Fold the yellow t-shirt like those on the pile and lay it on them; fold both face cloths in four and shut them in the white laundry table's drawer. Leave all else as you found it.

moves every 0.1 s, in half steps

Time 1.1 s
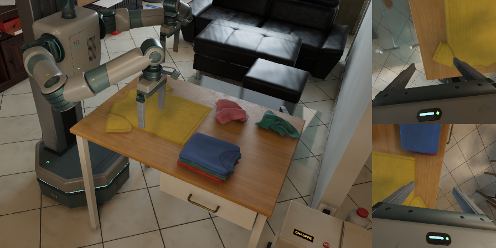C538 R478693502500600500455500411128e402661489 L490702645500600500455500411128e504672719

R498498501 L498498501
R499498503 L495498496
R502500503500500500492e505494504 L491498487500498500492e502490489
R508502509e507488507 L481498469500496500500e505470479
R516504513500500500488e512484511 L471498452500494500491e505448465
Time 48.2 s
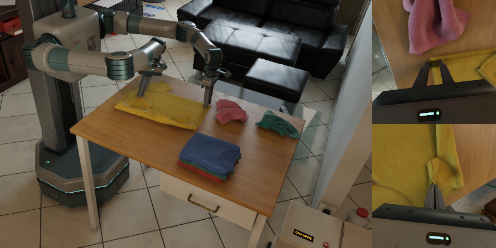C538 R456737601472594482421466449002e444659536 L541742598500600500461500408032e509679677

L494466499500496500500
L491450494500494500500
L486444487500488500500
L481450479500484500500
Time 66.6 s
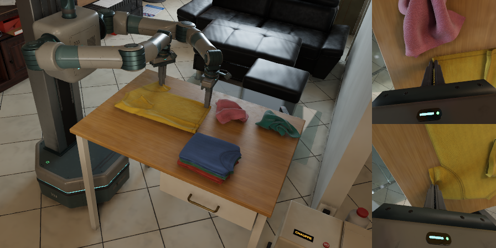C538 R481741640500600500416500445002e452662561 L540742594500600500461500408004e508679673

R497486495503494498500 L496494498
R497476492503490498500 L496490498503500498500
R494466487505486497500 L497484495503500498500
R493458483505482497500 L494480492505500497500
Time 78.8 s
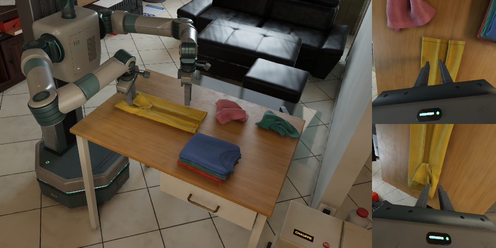C538 R450718567504593538467537413029e391673482 L514722574506600502489503401029e504667656

R485486489499544513500 L450474561486464512500
R484488491499544513500 L448478565486464512500
R487488492501544512500e478480493 L448480565488464511500
R487490492501544512500 L446484566488462511500
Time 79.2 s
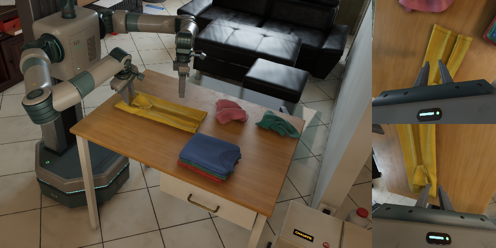C538 R448717565506593536444533424029e387670481 L506719584501600495509495401029e507668670

R487492495501544512500 L445484565488462511500
R488494496499544513500 L444488560487464514500
R490494500499544513500 L444492553487464514500
R491494501501544512500 L444494546489464512500
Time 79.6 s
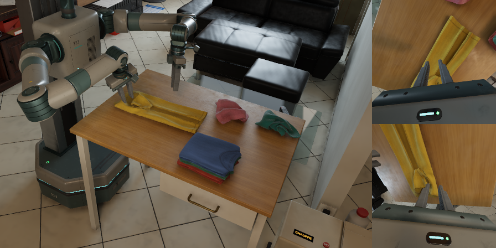C538 R447716564509594534425529440029e384667480 L497717593497599488530489405029e509670683

R491496501501544512500 L444496539489464512500
R491498504502542511500 L443498534492466513500
R491500504504542512500 L444500531495468513500
R492500506505542514500 L444504531496468512500
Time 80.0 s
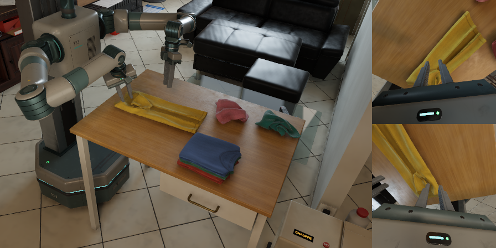C538 R445716565511594533412524460029e383666479 L489717599494598482548487413029e509672691

R493502507505544514500e494486499 L444504529496468512500
R492502510505544514500e498488501 L446504528496468512500
R493504515504544512500 L446504528497468514500
R491504516504544512500 L445504526497468514500
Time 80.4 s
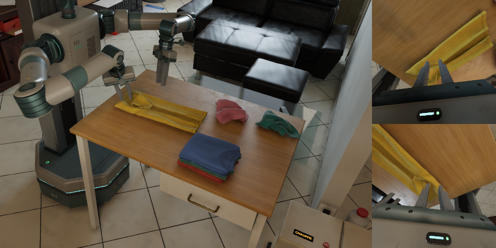C538 R444717566512594533403518483029e383664480 L480718603491597479563489423029e509673696

R493506517505544511500 L444504524497468514500
R493506517506542513500 L442504525496470512500
R493508517506542513500 L442504525496470512500
R494510519505540511500 L445506526496470512500
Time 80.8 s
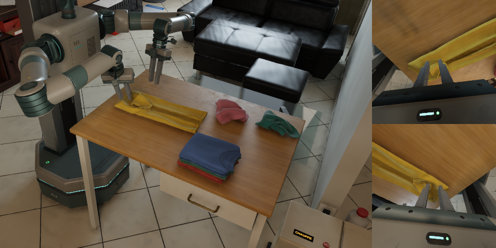C538 R443718569513594533401511507029e383663480 L472719607488596475576493436029e508674700

R493510522504540512500 L449508525496472512500
R496512522505536511500 L454510522498474511500
R495510521504534509500e515492507 L459510521498476511500
R496512519503530508500 L462510519498478511500
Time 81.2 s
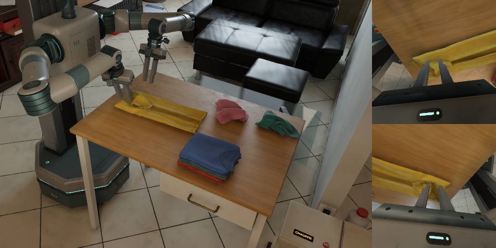C538 R443720572514594532404505527029e385663481 L465720610487595472585497448029e508676704

R494510516503528508500 L465508517498480508500
R496508515503522508500 L471506515497482507500
R495506511502518506507 L476504511499486506506
R497504509502514503500 L483504507498490504500
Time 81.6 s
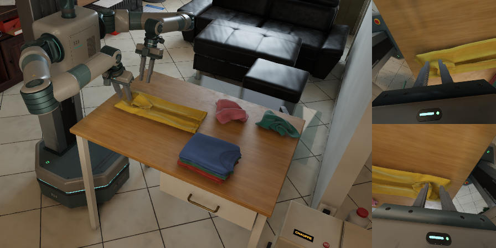C538 R443721574514594531408501539036e387661482 L460722612486594470590499456036e508677706

L488504504499494503500
hold
R498498501500502500500
R498498501
hold
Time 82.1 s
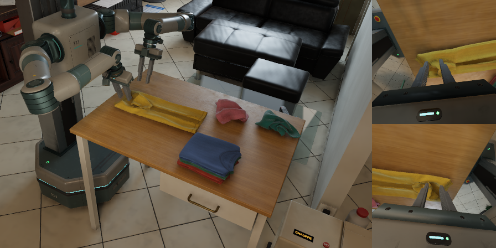C538 R442722574515594531409500542036e387661482 L459722612486594469591500458035e507677706

hold
hold
L498498501
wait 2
B496500500
B483500500
B468500500
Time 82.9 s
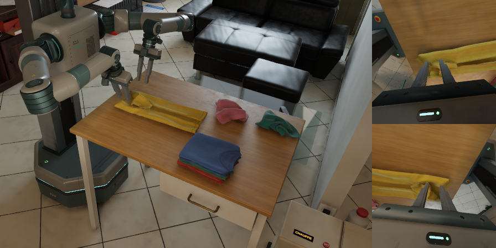C538 R440722576514594532409500542036e385661483 L457723614485594470591501458035e505677707

B459500500
B462500500
B475500499
hold
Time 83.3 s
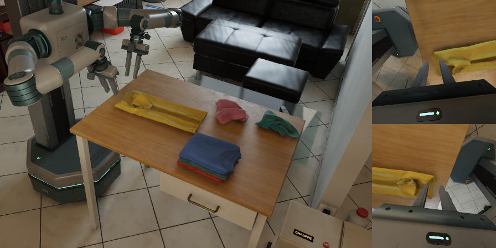C538 R426721582516594531409501542036e372661489 L443722621486594469591499458035e492677714

hold
hold
hold
hold
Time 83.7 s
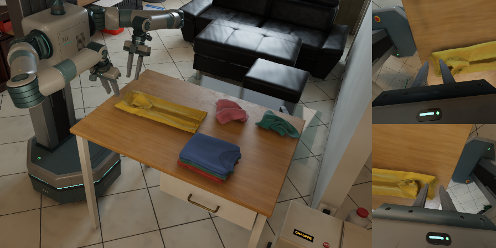C538 R428722582515594531409500542036e372661489 L444722620485594469591500458035e493677714

hold
hold
hold
hold
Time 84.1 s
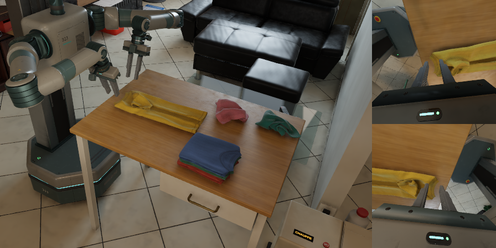C538 R427722582515594531409500542036e372661489 L444722620485594469591500458035e493677714

hold
R497506507 L493508497
R499516513 L490518492
R500530517 L484530487
R501538519 L483538485
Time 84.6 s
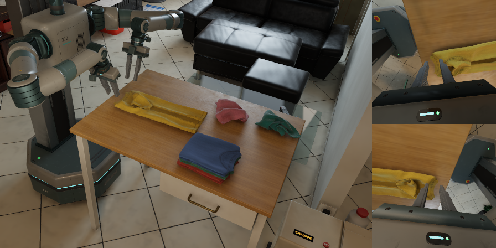C538 R427724583515594531409500542036e374663490 L443725619485594469591500458035e493679712

R502542520 L481544484
R504544519 L483548485
R504542517 L486544487
R502536513 L490536490
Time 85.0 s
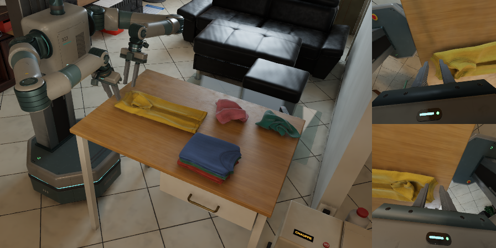C538 R428731586515594531409500542036e378667491 L441732616485594469591500458035e493684708

R500524507 L495524493
hold
hold
hold
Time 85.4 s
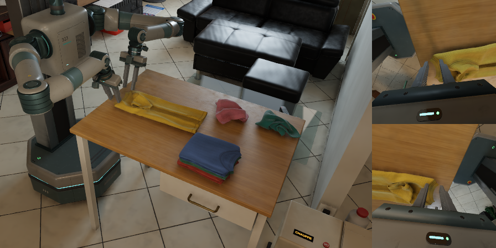C538 R428734587515594531409500542036e379669491 L440735615485594469591500458035e493686707

hold
R498500501498500501500 L498498501502500499500
R497502499496500501504 L498500504503500498504
R494504499492500503500 L499502506508500497500
R493508497491500504500 L502506506509500496500
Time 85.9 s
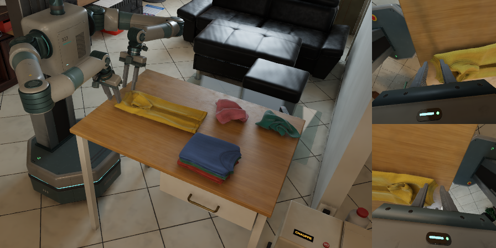C538 R428735587514595529409501542040e380669492 L440735616486595472591500458039e493686706

R493510497489500505500 L502510506511500495500
R493516497489500505504 L501514504511498495504
R494520499491500504500e524496513 L499520503508498494500
R496522501492498503500 L498522501507500495500
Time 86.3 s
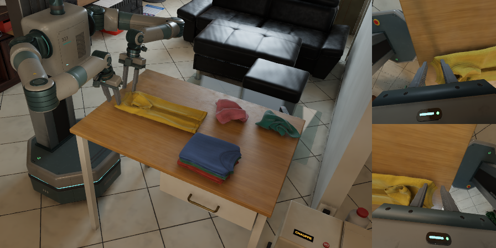C538 R427737586512596524409500542044e383668494 L441738616489597477591500458043e494685702

R497522502 L498522501
R497522502 L498518501
L498512501502500499500
hold
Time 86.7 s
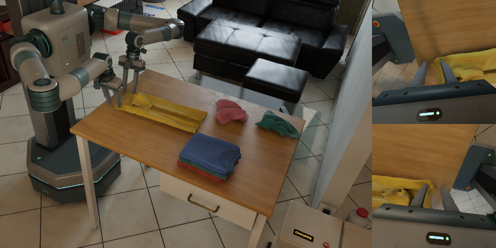C538 R427740586511597523409501542044e385669494 L441741616490597478591500458044e494687701

hold
hold
R502502499500502500495 L500502500501500502495
R503502498500502500490 L502502499501500502491
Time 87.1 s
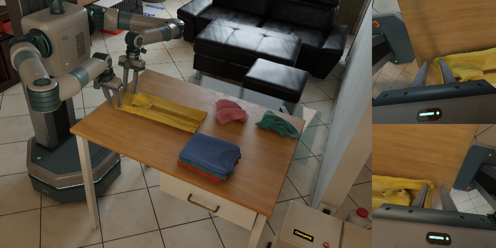C538 R427740586512597522409501542034e385669494 L441741616490597478591500458035e494686701

R503502498 L503504498
R503502498499500503495 L503504498500500500495
R505502497 L506504498
R506500498499500503495 L504502499500500500495
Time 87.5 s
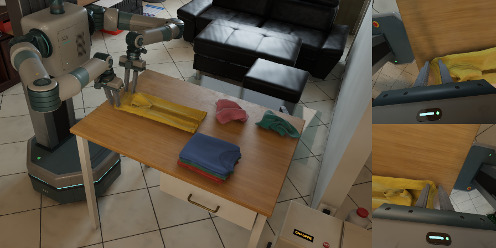C538 R428740586511597522409501542024e385669494 L442741616490597478591499458024e494687701

R508500497500500500500 L506502498
R506500498500500500496 L504502499501500502494
R506502498 L506502498
R503502498500500500494 L503504498500500500496
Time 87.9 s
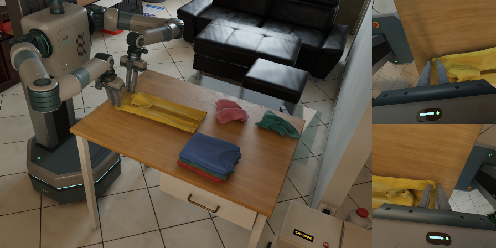C538 R429740585511597522409501542014e385669495 L443741615490597478591500458015e494686701

R505502497 L503504498
R503504498500500500496 L503504498500500500495
R505504497 L504504499
R503504498500500500497 L506504498501500502497
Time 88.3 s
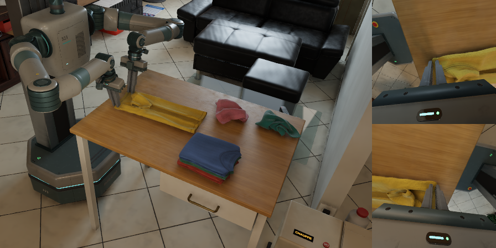C538 R430740585511597522409501542004e385669494 L443741615490597478591500458005e494687701

R505504497 L506502498
R505504497501500502495 L504502499
R505502497 L504502499
R505502497 L506504498
